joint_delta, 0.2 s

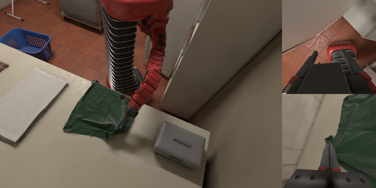R joints 102 26 12 10 -22 -22 -89, -384 -778 982, -75 -38 -54, 22 63 -74, 2. L joints -6 4 -34 36 -88 -38 -50, 407 169 697, 0 0 -100, 0 -100 0, 80. Torso joints 567. Camera -451 -1032 1750, 29 45 -84, 92 -38 12

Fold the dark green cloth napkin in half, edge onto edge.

R499501502498503501536501
